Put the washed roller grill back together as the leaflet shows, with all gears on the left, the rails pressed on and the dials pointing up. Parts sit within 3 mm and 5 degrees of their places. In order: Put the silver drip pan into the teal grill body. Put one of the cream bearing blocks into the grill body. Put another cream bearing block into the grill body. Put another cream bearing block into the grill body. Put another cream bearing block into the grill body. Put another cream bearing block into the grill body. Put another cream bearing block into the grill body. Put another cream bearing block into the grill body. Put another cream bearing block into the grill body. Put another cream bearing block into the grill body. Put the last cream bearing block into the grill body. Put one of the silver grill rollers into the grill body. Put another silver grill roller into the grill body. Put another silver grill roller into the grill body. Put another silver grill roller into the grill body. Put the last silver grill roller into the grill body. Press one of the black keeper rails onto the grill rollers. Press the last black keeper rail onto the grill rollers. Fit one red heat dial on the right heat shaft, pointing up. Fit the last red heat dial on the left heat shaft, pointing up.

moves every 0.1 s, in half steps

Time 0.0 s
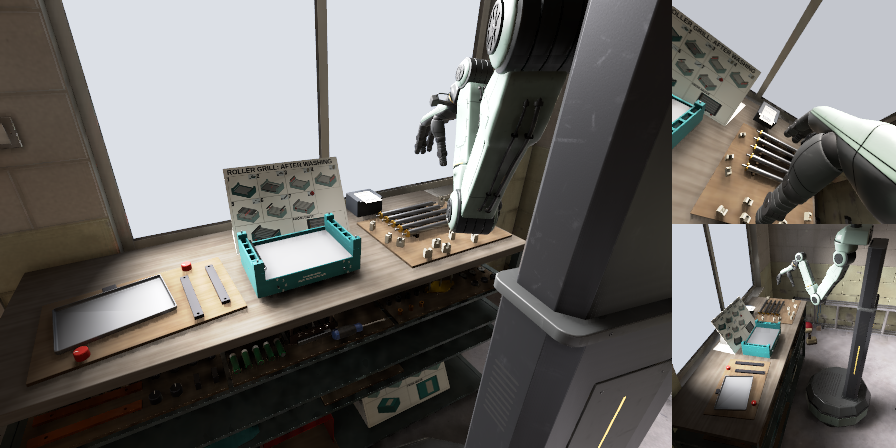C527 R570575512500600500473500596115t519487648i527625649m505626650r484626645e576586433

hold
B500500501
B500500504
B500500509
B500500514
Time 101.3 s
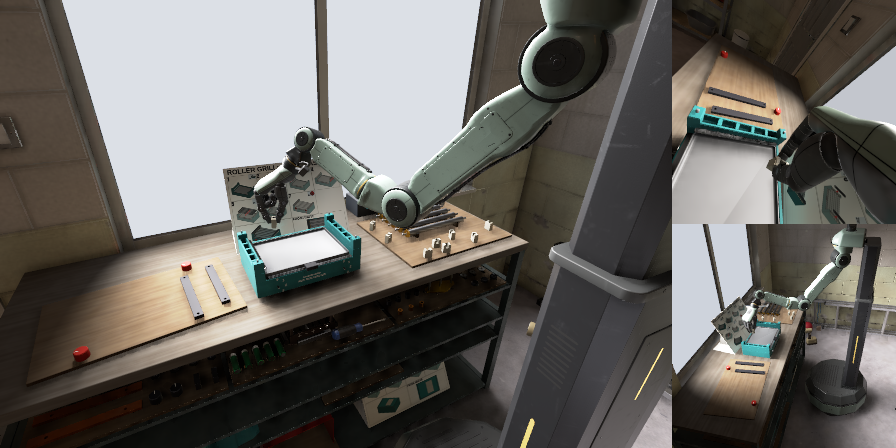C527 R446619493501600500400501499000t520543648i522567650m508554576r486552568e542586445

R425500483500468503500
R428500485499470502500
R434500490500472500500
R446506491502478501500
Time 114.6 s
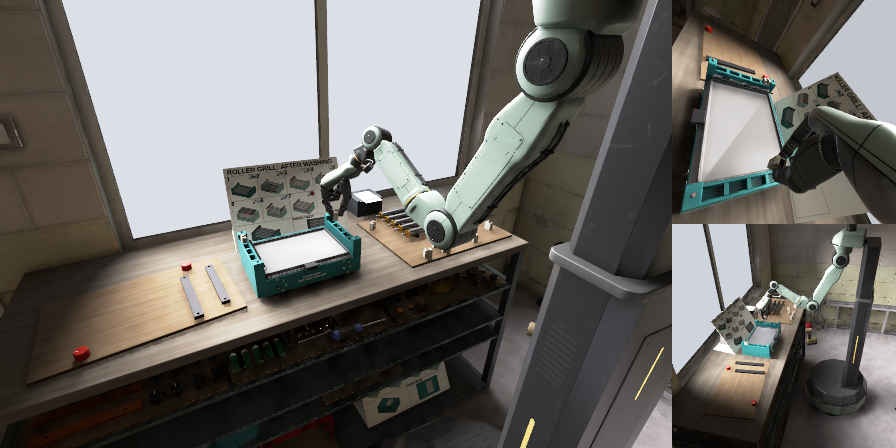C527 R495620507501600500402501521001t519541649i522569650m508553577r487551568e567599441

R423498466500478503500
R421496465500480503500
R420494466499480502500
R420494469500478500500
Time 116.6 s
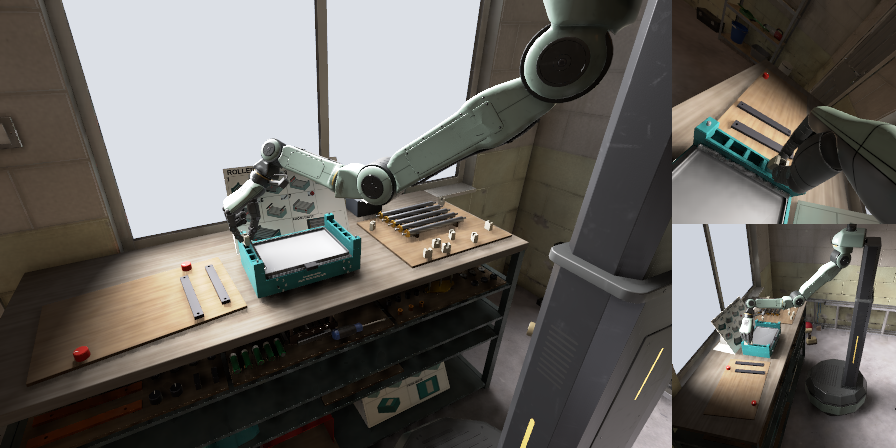C527 R429627479501600500408501461001t519541649i522568650m508553577r487551568e526572448

hold
R502500501
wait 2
R500504503503506500500
R502506504504510498500
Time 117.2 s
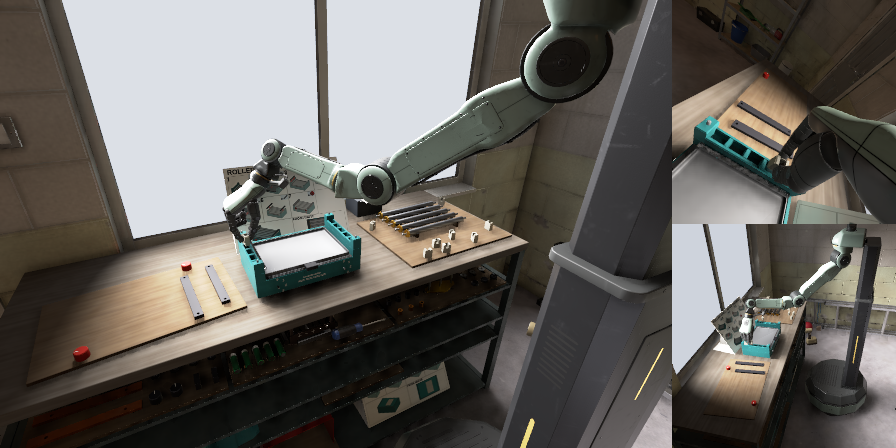C527 R429627480501600501407501463001t519541649i522568650m508553577r487551568e527573447

hold
R500498500501502498500
hold
hold
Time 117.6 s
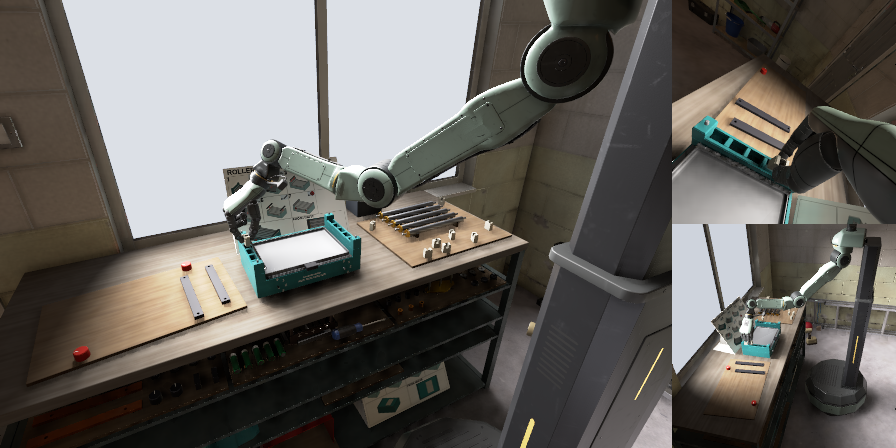C527 R430628480502600502406503466001t519541649i522568650m508553577r487551568e527574447

R499502502502502501500
R498504499
R500508497
R500510500
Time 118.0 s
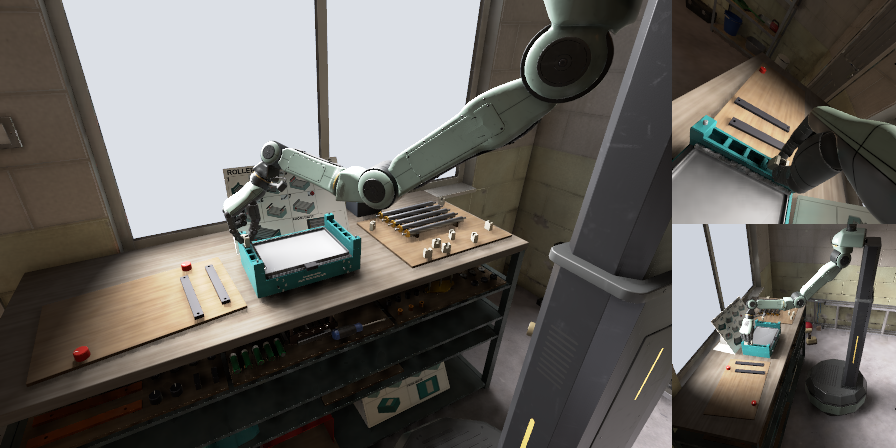C527 R429629480502600503406503466001t519541649i522568650m508553577r487551568e527574446

R500512500
R500510500
R500508500
R500506500
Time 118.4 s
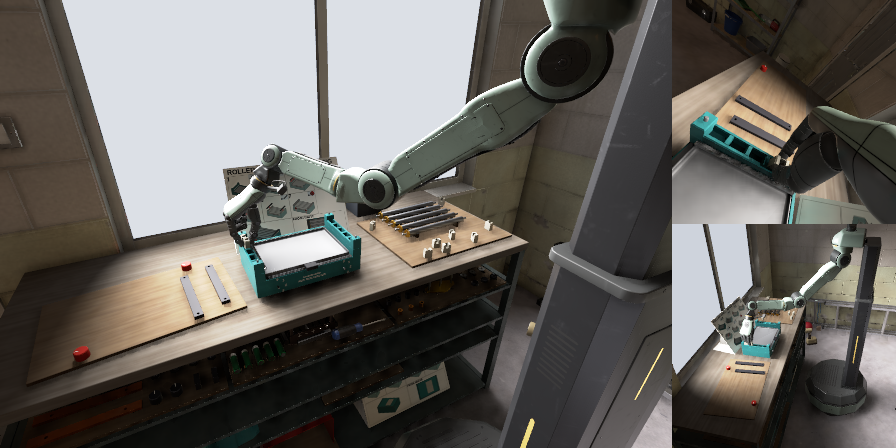C527 R429631480502600503406503466001t519541649i522568650m508553577r487551568e527574446

hold
hold
Rt501505499i501495499
Rt500501500i500499500
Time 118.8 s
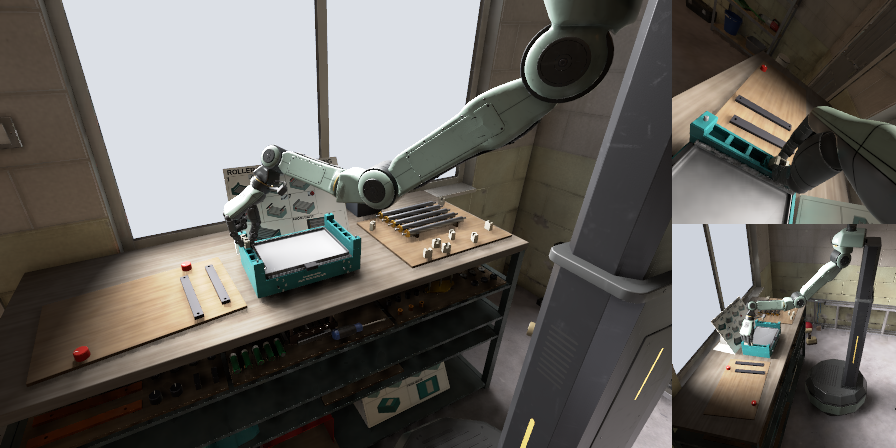C527 R429631480502600503406503466001t519540649i522568650m508553577r487551568e527574446

Rt500499500i500501500
hold
Rt500499500i500501500
Ri500502500
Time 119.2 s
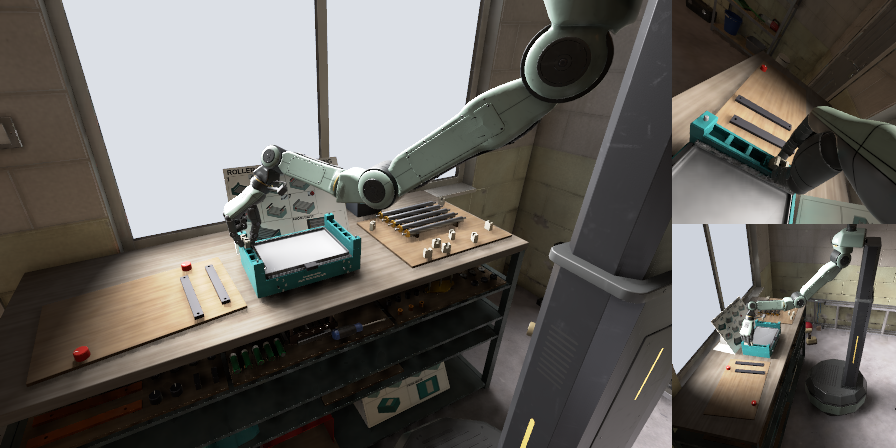C527 R429631480502600503406503466004t519539649i522569650m508553577r487551568e527574446

Rt500495500i499506500m500500501r500500501
Rt500492499i498512499m500499506r500498506
Rt500492499i498515499m500499505r500497508
R500500500t500496500i499508500m500497506r500498508
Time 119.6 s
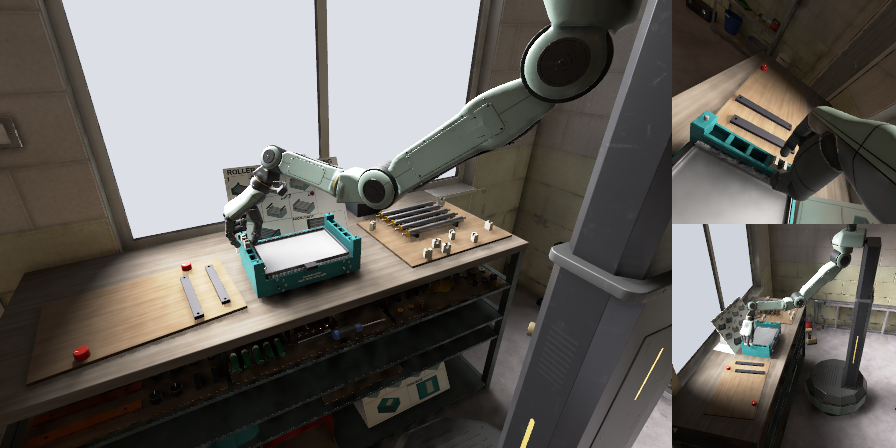C527 R429632480502600503406503466018t519531648i520583649m508552582r487548575e527574446

Ri500501500m500500507r500500505
Rr500500503
Ri500498500m499502504r500500502
hold
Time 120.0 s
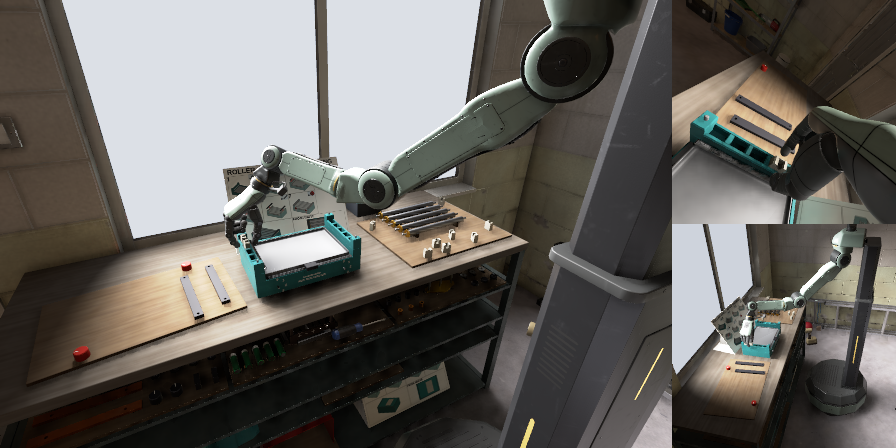C527 R429632480502600503406503466018t519530649i520582650m508552588r487548579e527574446

hold
R502490501i500500501m500500501
R503480502
R510468507501502498500
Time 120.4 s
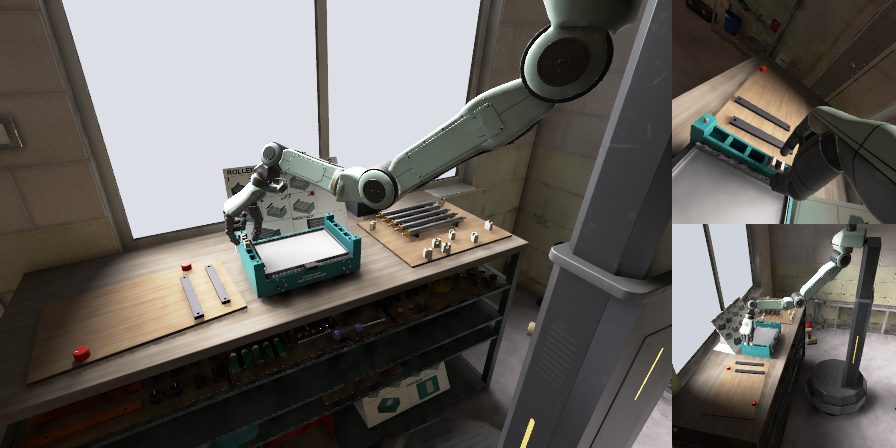C527 R430629480502600503406503467018t519530649i520583651m508552589r487548579e527574446

R522460514498504499500i500500499
R543458530498508499500
R562464545500514500500
R574480554500518500500
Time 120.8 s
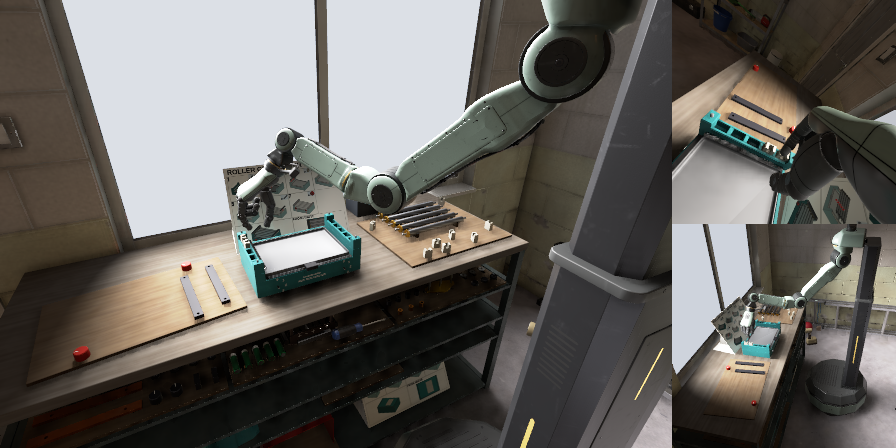C527 R440620488502600503403502475018t519530649i520582650m508552590r487548579e533578448

R583496556498520499500
R585502557498522499500
R583502559500522500500
R583502556500520500500
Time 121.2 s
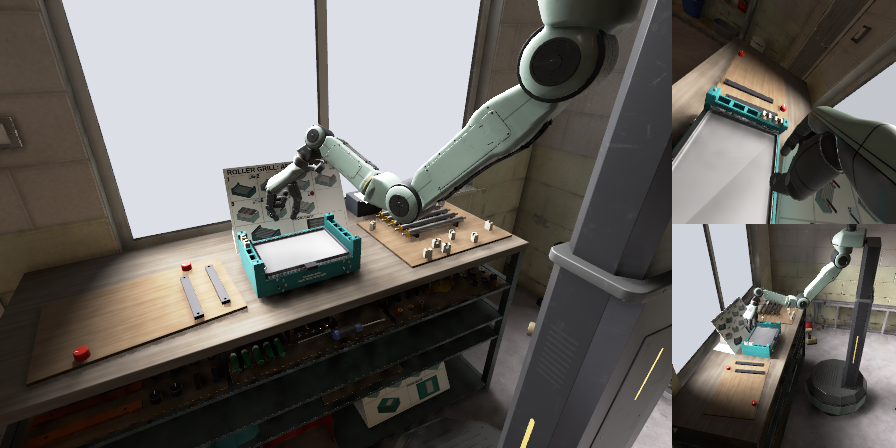C527 R459620501501600502400502491018t519530649i520582650m508552590r487548579e545586449

R583500553498520499500
R584500554498522499500
R585500557500522500500
R582500558501520498500
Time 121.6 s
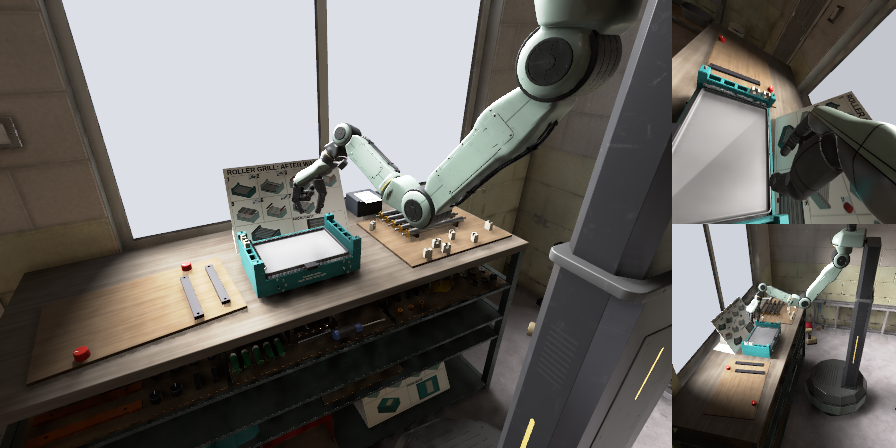C527 R478620514501600501400501508018t519530649i520582650m508552590r487548579e555590451

R579500558501520498500
R577498557500520500500
R576498556500522500500
R581504552498522499500
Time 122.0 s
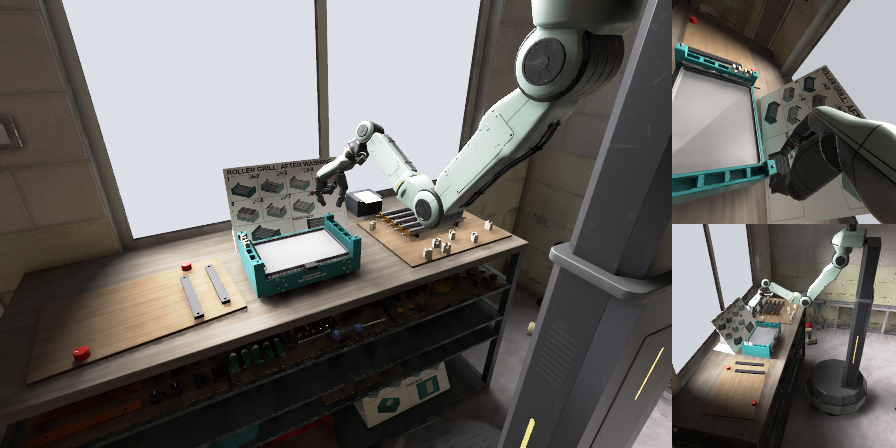C527 R495620527501600501403501524018t519530649i520582650m508552590r487548579e563592454

R588514550498520499500
R585526550500520500500
R580534551501520498500
R574538552501518498500
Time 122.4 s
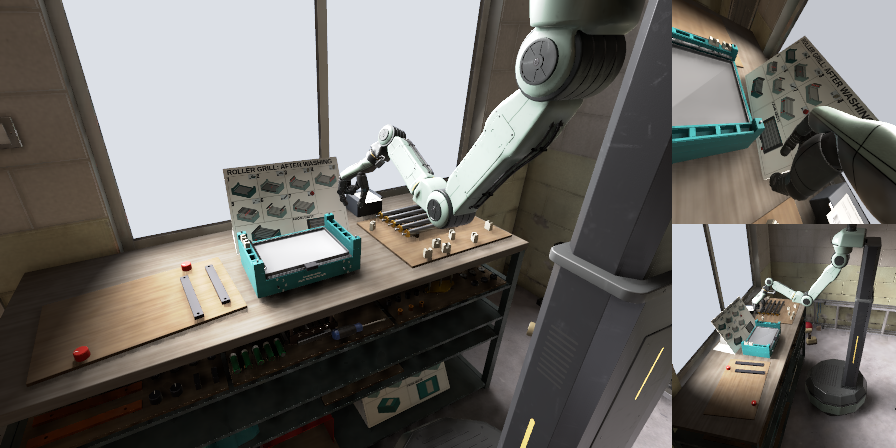C527 R514626539501600500408501539018t519530649i520582650m508552590r487548579e571593455

R572542550500518500500
R572542550502520501500
R568542549503520500500
R549546535501512498500
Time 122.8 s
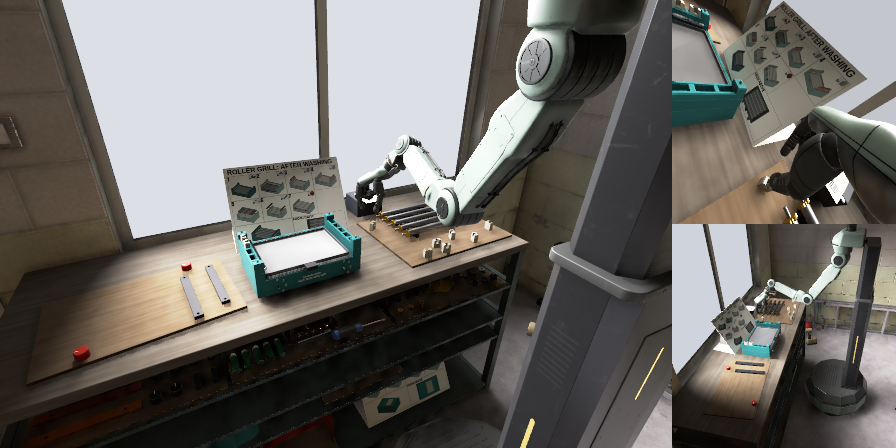C527 R529636550500600500414501551018t519530649i520582650m508552590r487548579e578593457

R530548520501506498500
R514538511
R508526506503502500500
R503514502
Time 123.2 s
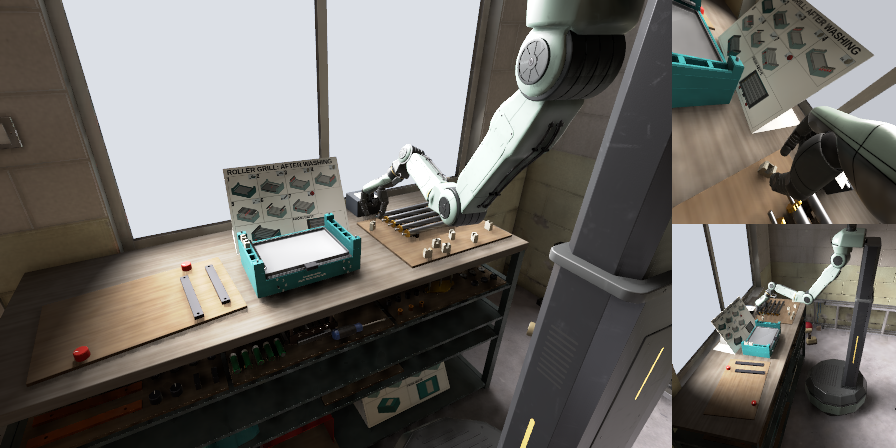C527 R532643553501600500415500553018t519530649i520582650m508552590r487548579e580593457

R501504498500500500500
hold
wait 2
R498506499500502500500
R497514498
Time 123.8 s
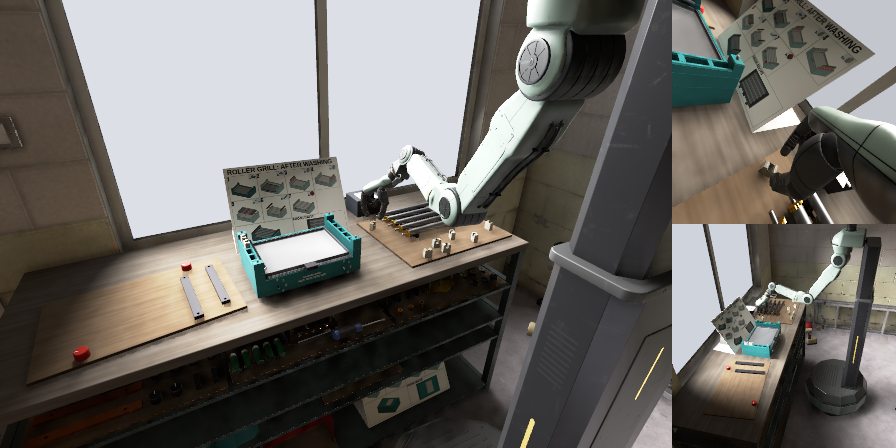C527 R532644552501600500416501554018t519530649i520582650m508552590r487548579e580593457

R497520498500502500500
R498522499500504500500
R500524497500502500500
R498522499
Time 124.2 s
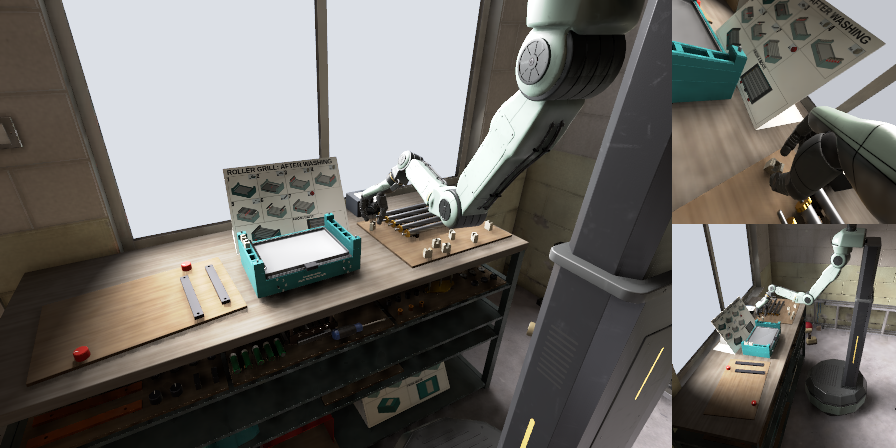C527 R532649552501600500416501555018t519530649i520582650m508552590r487548579e579594456

R498518499
R500512500
R500506500
hold
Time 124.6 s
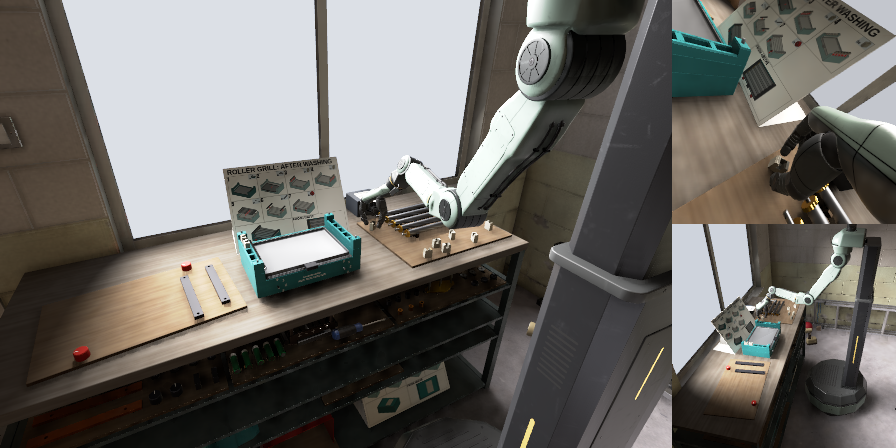C527 R532652552501600500416501555018t519530649i520582650m508552590r487548579e579594455

hold
R500500500
Rt501502500
R499502502t501505500i500496500
R498502503t500505500
Rt500505500
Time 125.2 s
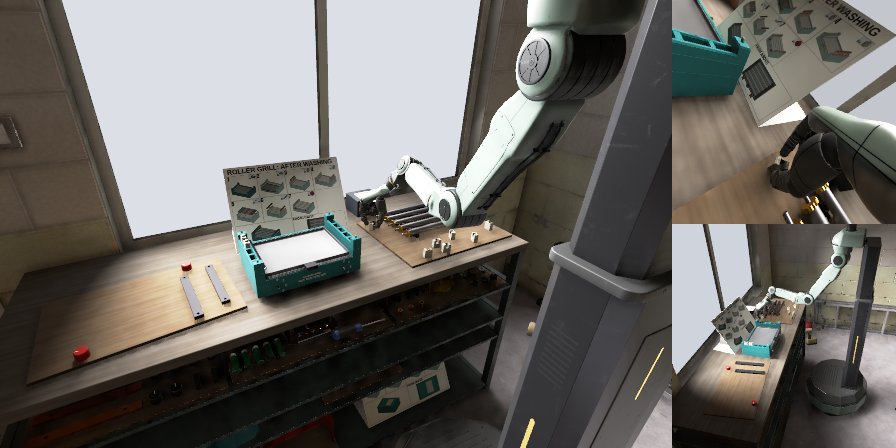C527 R531652552501600500416501555012t520535649i521580650m508552589r487548579e579594456

Rt500504500i500496500
Rt500504500
R500500500t500504500i500496500
Rt500504500i501496500
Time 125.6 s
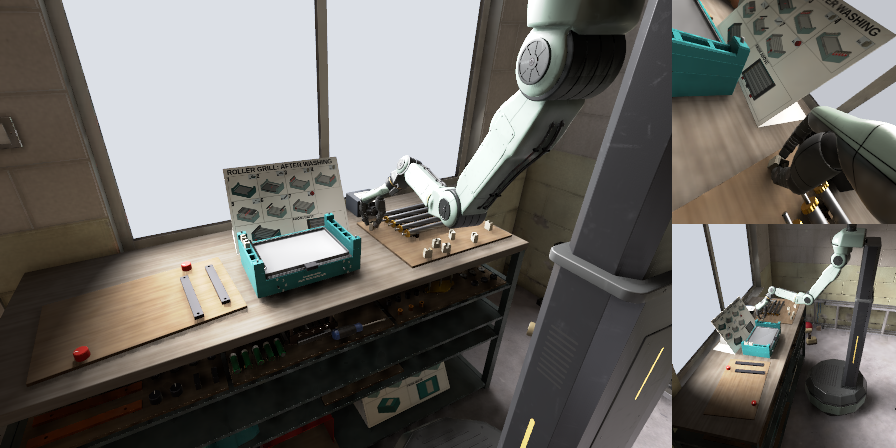C527 R531652552501600500416501555005t520540649i521576650m508552589r487548579e579594456

Rt500505500i501496500
Rt499505500i500496500
Rt499500500i500498500
Rt500503499i500497499m500500499
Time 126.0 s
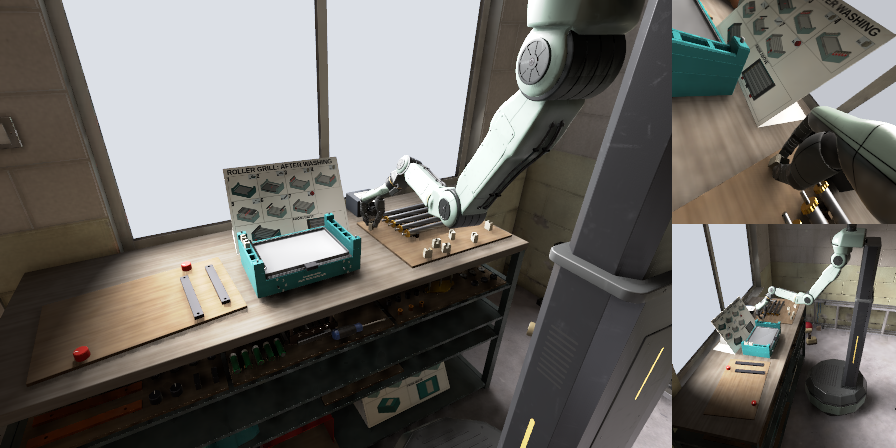C527 R531652552501600500416501555001t519543649i521573650m508552589r487548579e579594456

Rt501507498i501493498m500500496r500501497
Rt502509497i501493498r500500496
Rt501510497i501492498m500500496
Rm500500496r500500497
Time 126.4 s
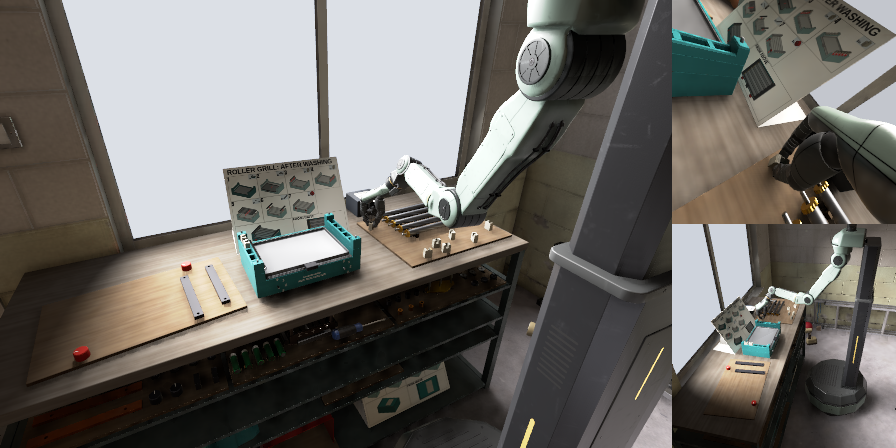C527 R531652552501600500416501555000t520544648i521572650m508553585r487548576e579594456

R500498500m500500496r500500497
R500494500m500500496r500500497
R498484499m500500496r500501497
R498472499500498500500i501493498m500500496r500501497
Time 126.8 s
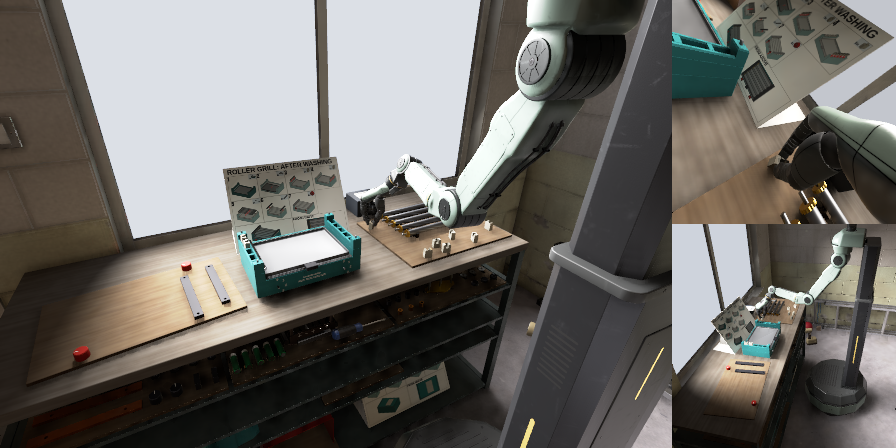C527 R531650552501600500416501555000t519546648i521571650m508553580r487549572e579594456

R494458498500496500500m500500497r500501497
R489444494500494500500m500501497r500501497
R477440485500492500500
R457442467500488500500
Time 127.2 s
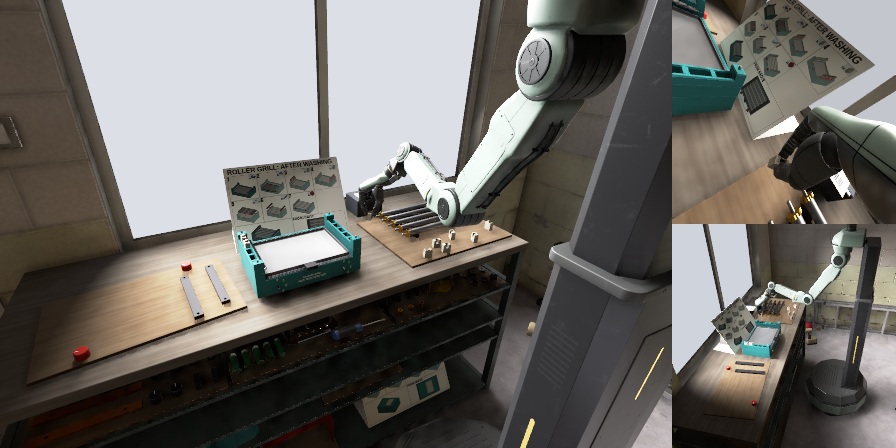C527 R528639550501600501414500551000t519546648i521571650m508554576r487550568e578593456

R442446453498484499500r500501499
R439452448497484500500
R436456446497484500500
R434456445500486500500
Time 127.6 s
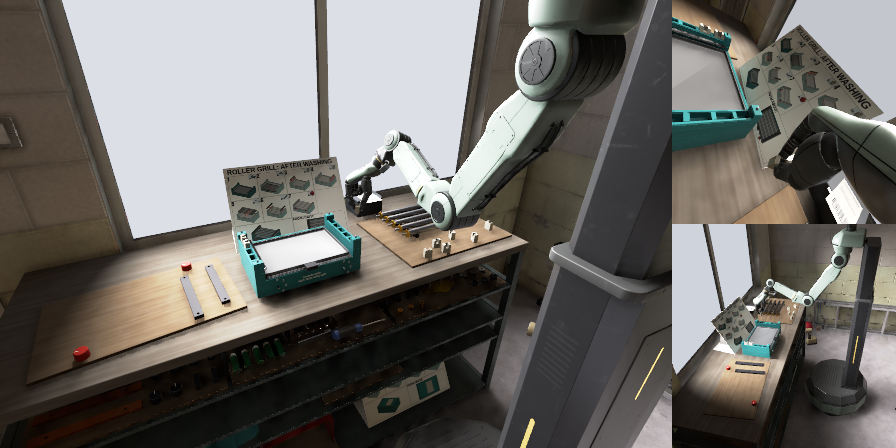C527 R515628539501600500409501540000t519546648i521571650m508554576r487551567e573594454

R430458444500486500500
R430468444497484500500
R429480445497482500500
R430492447499482502500
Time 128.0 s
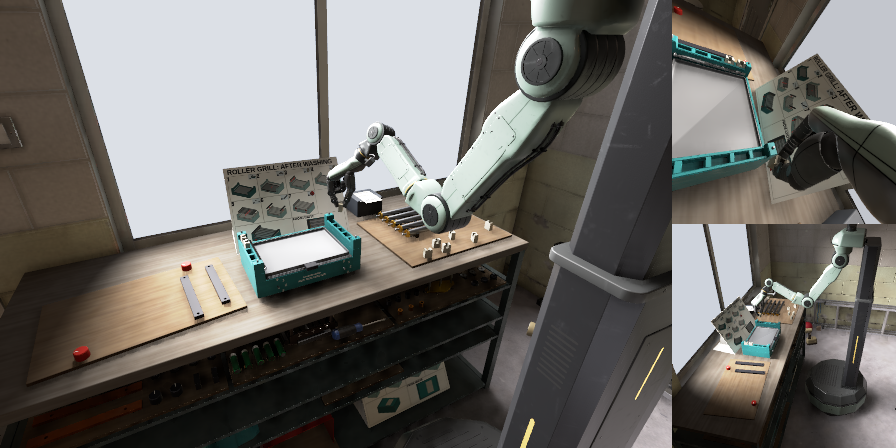C527 R499621526501600501404501529000t519546648i521571650m508554576r487551567e567594451

R433496446499482502500
R436498446499482502500
R435498447500482500500
R433500449500480500500
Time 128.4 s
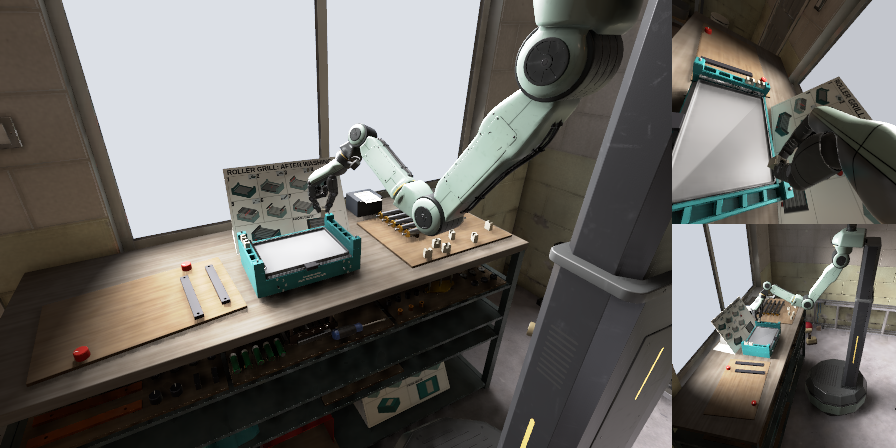C527 R485620513501600501401501515000t519546648i521571650m508554576r487551567e561594448

R430500449499482502500
R430500447499482502500
R431498445499482502500
R433496443499482502500
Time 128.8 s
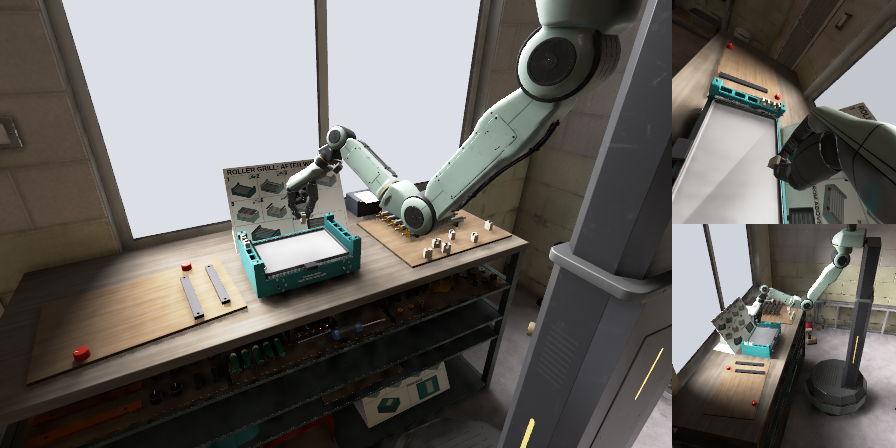C527 R469620501501600500400501501000t519546648i521571650m508554576r487551567e553592446

R434498442500482500500
R434498445500482500500
R431496445499482502500
R429496445499482502500
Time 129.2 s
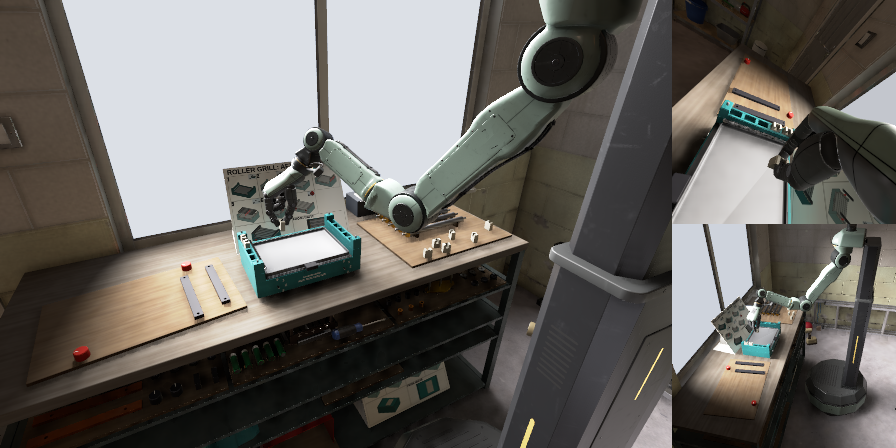C527 R454620488501600500401501487000t519546648i521571650m508554576r487551567e545589444

R427498447500482503500
R430502449500482503500
R438506453500484500500
R450512460500488500500
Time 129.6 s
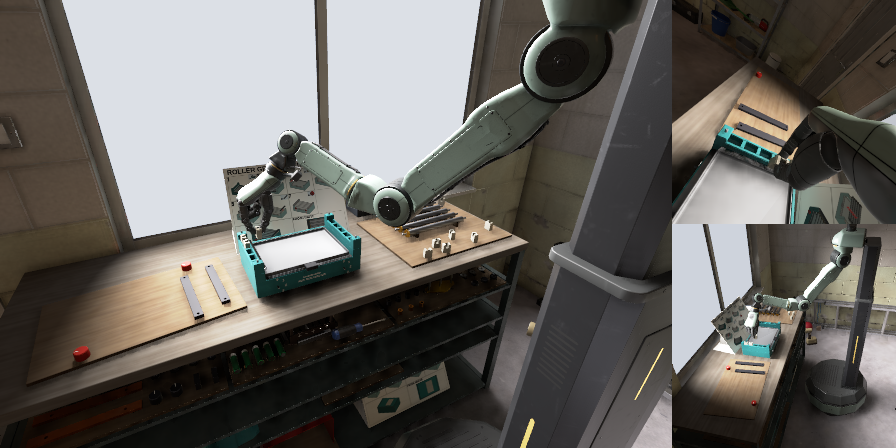C527 R439620476501600501404501473000t519546648i521571650m508554576r487551567e535583442

R467520470499492502500
R484524485500496503500t502507498
R495524494
R498520496
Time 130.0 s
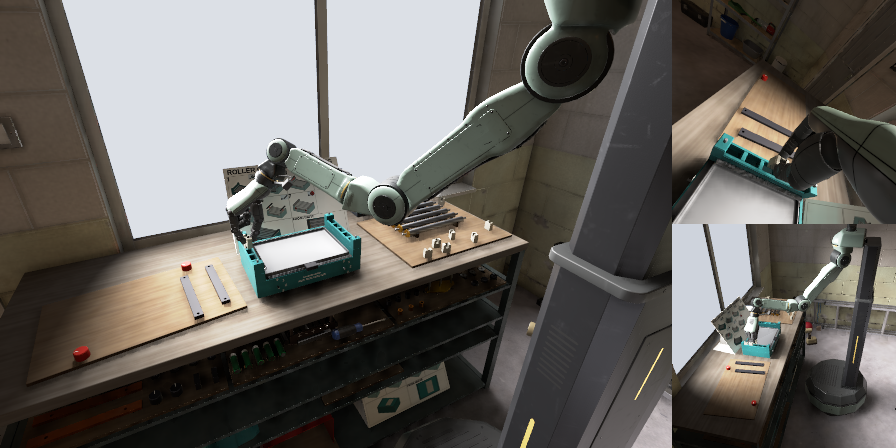C527 R434625472501600501405501469000t519546648i521571650m508554576r487551567e533582441

R498514499
hold
hold
hold
hold
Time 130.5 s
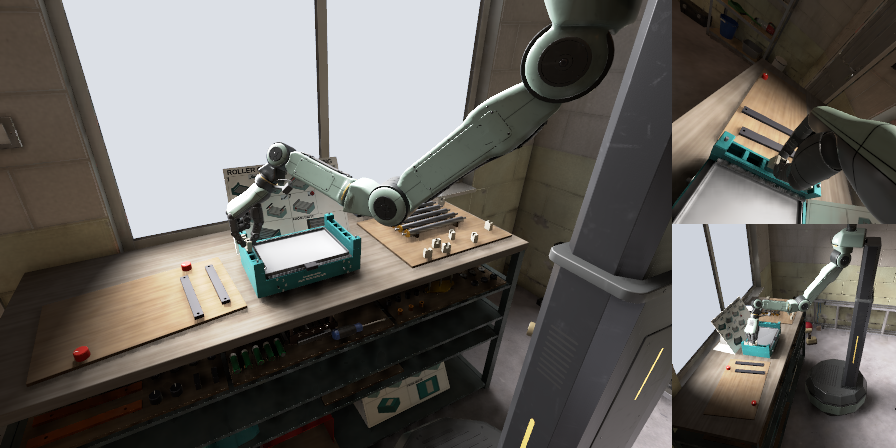C527 R433627472500600501405501470000t519546648i521571650m508554576r487551567e533582441

R500506500505498494500
R497510500509498489500
R497506500506498492500
hold
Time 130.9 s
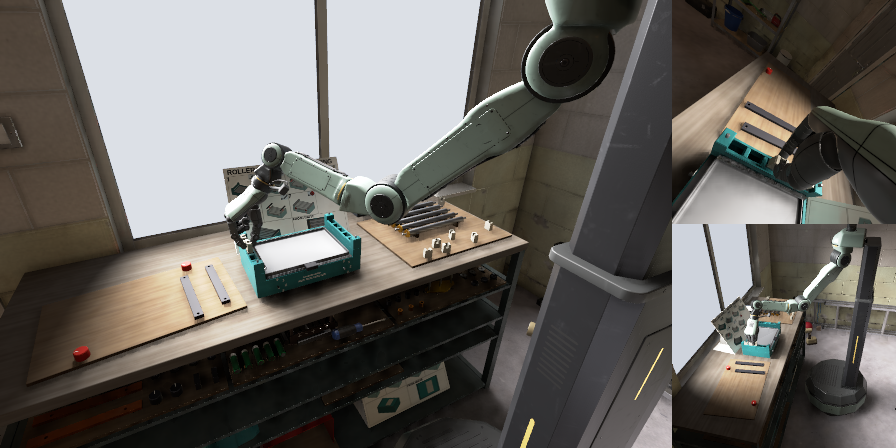C527 R434628472506600505405507468000t519546648i521571650m508554576r487551567e531581440

hold
hold
hold
R498500499501502498500
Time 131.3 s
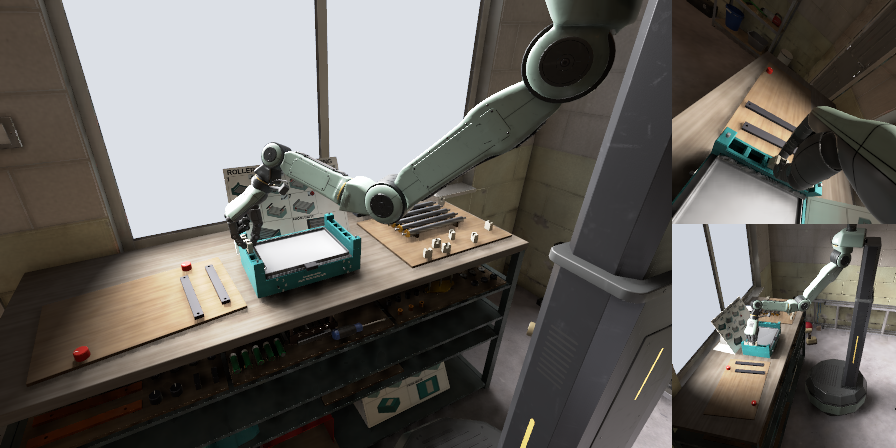C527 R434628472506600505405507468000t519546648i521571650m508554576r487551567e531581440

R498502499
R498506499
R500508500
R500510500
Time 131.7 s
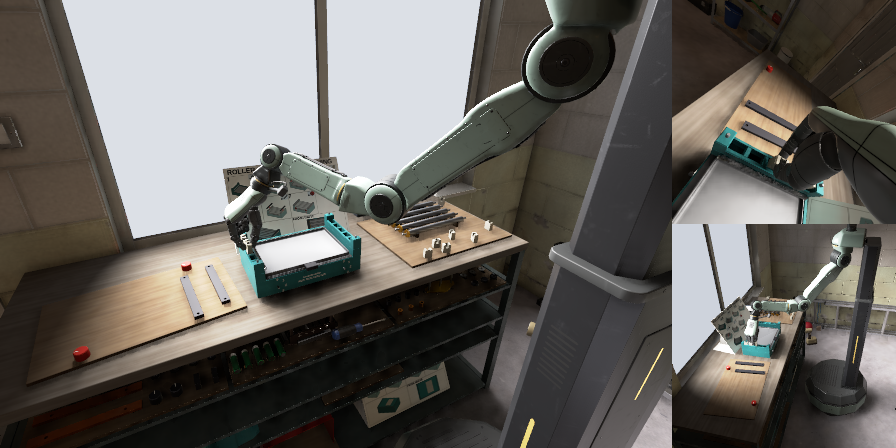C527 R433629472506600505405508469000t520546648i521571650m508554576r487551567e530581440

R500510500
R500510500
R500506500
hold
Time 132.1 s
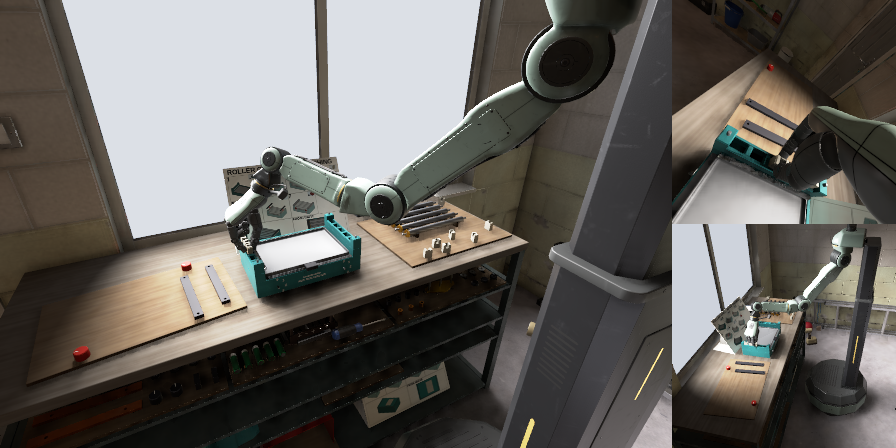C527 R433631472507600505405508469000t520546648i521570650m508554576r487551567e530581440

R500502500
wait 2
Rt501504499i501496499
Rt500501500i500499500
Rt500499500i500501500
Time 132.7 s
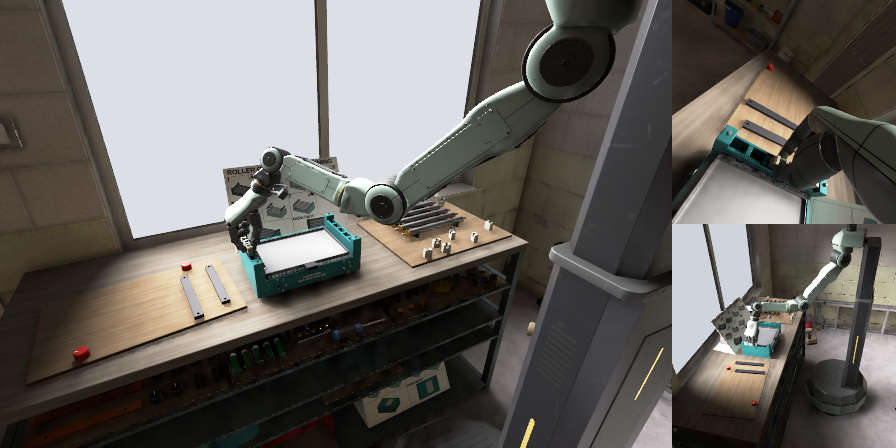C527 R433631472506600505405508469000t519545649i522571650m508554576r487551567e530581440

hold
Rt500500499i499501500
Rt500499500i499502500
Rt500495500i499506500m500500501r500500501
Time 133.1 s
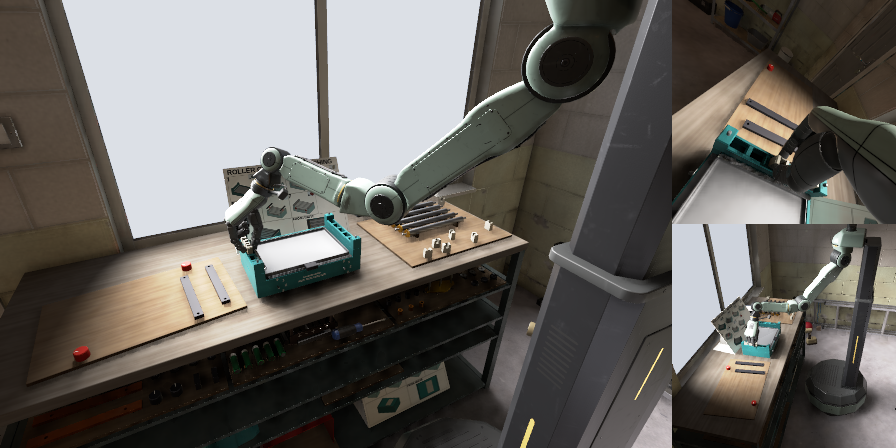C527 R433631472506600505405508469002t519543648i521573650m508554576r487551567e531581440

Rt501489500i499511500m500500502r500498506
Ri499510500m500499508
Rt500494500i499504500m500499505r500499507
Ri500498500m500499508r500499506
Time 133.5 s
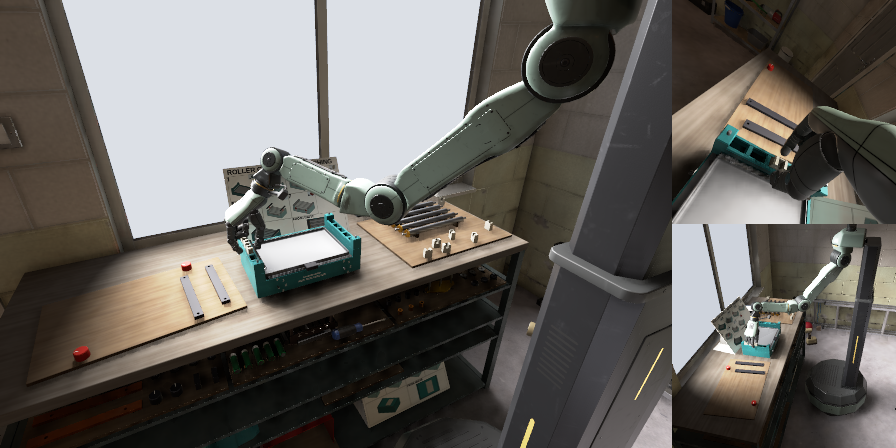C527 R433632472507600505405508469016t520533648i520583650m508553582r487549575e531581440

Rm500500506r500499505
Rm500500506r500499503
Rr500500502
hold
hold
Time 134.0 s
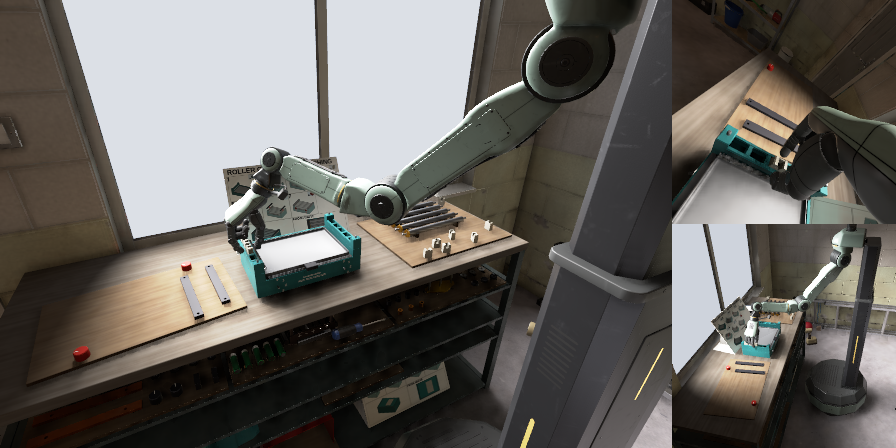C527 R433632472507600505405508469015t519532648i520580650m508552589r487548580e530581440

R502492501
R504480501
R513466500500504500500
R526456502500508500500
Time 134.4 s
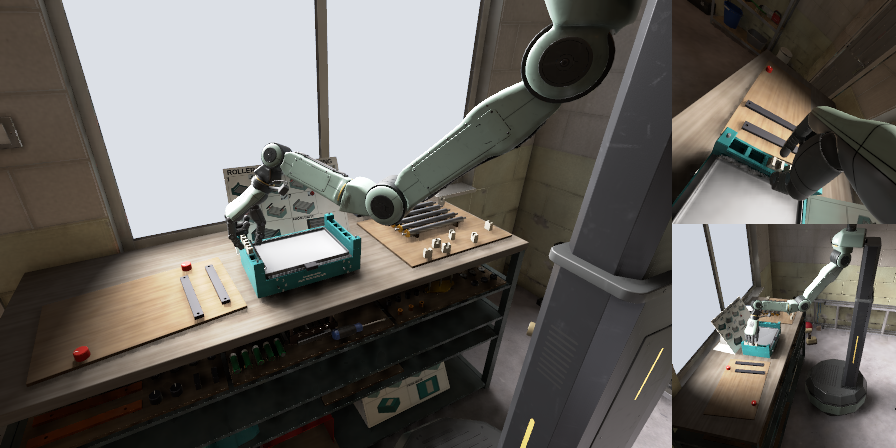C527 R434627472506600505405508470015t519532648i520580650m508552589r487548580e531582440

R553458510500514500500
R576464516500522500500
R590480521500528500500
R594492522498532499500
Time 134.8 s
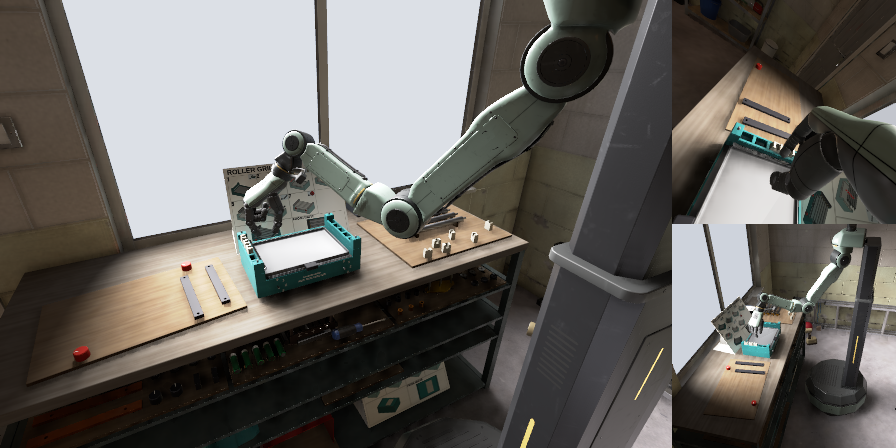C527 R449619475506600505401506486015t519532648i520580650m508552589r487548580e542590437

R597502521498534499500
R596506523500534500500
R594506522500532500500
R597504521501532498500
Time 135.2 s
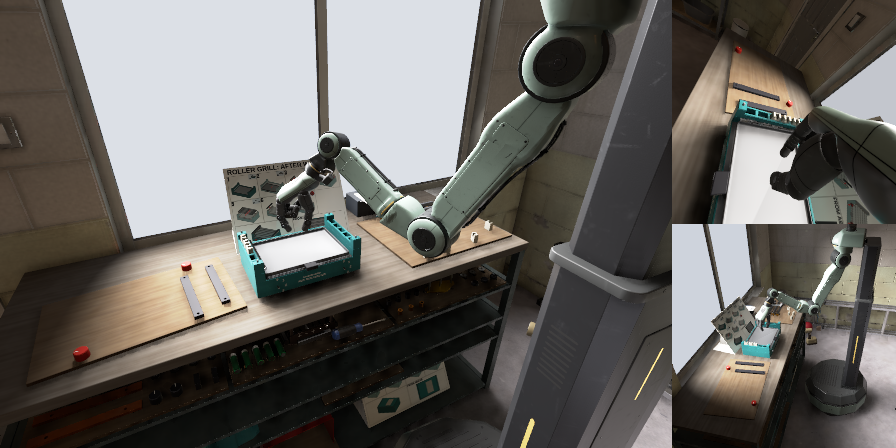C527 R471620481505600503401505512015t519532648i520580650m508552589r487548580e557599431

R597506521498532499500
R599508523498534499500
R597506524501534498500
R595504527501532498500
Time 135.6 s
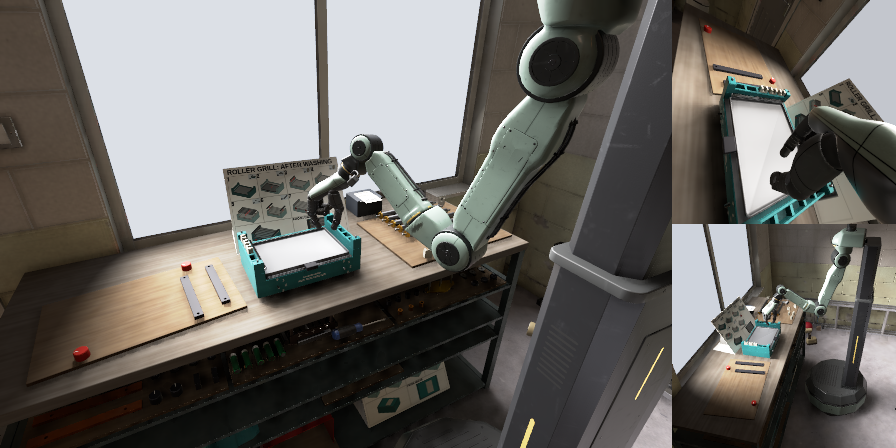C527 R492620486505600502407504537015t519532648i520580650m508552589r487548580e571605425

R596502526500532500500
R599502523500534500500
R601504522500534500500
R603506523500532500500
